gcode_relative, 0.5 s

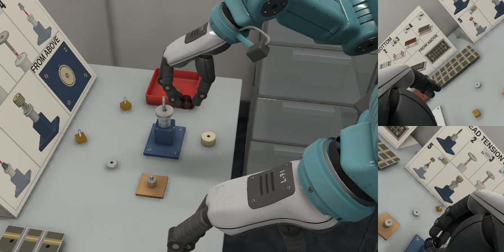R 464 -203 159, 0 0 -100, 100 -8 0, 15, tips 15 31 124, 24 61 126, 6 62 125. L 387 135 228, 0 0 -100, -100 0 0, 96, tips 15 12 123, 21 -106 124, 4 -106 125. Base. Camera 427 378 614, 4 -75 -66, -100 -7 1

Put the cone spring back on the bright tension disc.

T1 G91 G1 X40.6 Y-46.6 Z-15.0 A0.0 B0.0 C0.0 S0.0
T1 M100 (thumb) 0.1 1.2 -1.0
